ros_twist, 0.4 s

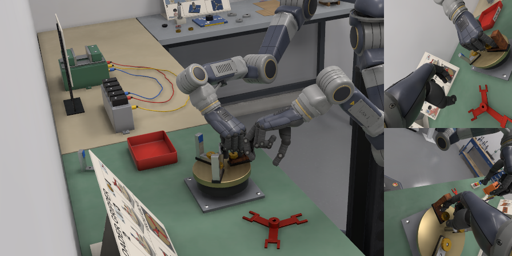R 480 172 959, 0 0 -100, -58 82 0, 3, tips 0 33 125, 30 58 125, 7 44 70, -10 41 62, -22 41 56. L 471 361 1042, 33 13 -93, -83 51 -23, 42, tips 15 -18 125, 24 -76 125, 6 -75 125, -10 -40 66, -21 -39 59. Base. Camera 921 1373 1673, -24 -87 -44, -95 30 -8

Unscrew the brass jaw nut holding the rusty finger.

right_twist: {linear: {x: 0.000, y: 0.000, z: 0.000}, angular: {x: 0.00, y: 0.00, z: 0.00}}
right_gripper: {position: 0.017}
right_thumb: {thumb_x: 0.026, thumb_y: -0.012, thumb_z: 0.000}
right_index: {index_x: -0.025, index_y: 0.012, index_z: 0.000}
right_middle: {middle_x: 0.000, middle_y: 0.000, middle_z: 0.000}
right_ring: {ring_x: 0.000, ring_y: 0.000, ring_z: 0.000}
right_little: {little_x: 0.000, little_y: 0.000, little_z: 0.000}
left_twist: {linear: {x: 0.000, y: 0.000, z: 0.000}, angular: {x: 0.00, y: 0.00, z: 0.00}}
left_gripper: {position: 0.042}
left_thumb: {thumb_x: 0.000, thumb_y: 0.000, thumb_z: 0.000}
left_index: {index_x: 0.000, index_y: 0.000, index_z: 0.000}
left_middle: {middle_x: 0.000, middle_y: 0.000, middle_z: 0.000}
left_ring: {ring_x: 0.000, ring_y: 0.000, ring_z: 0.000}
left_little: {little_x: 0.000, little_y: 0.000, little_z: 0.000}
cmd_vel: {linear: {x: 0.000, y: 0.000}, angular: {z: 0.000}}
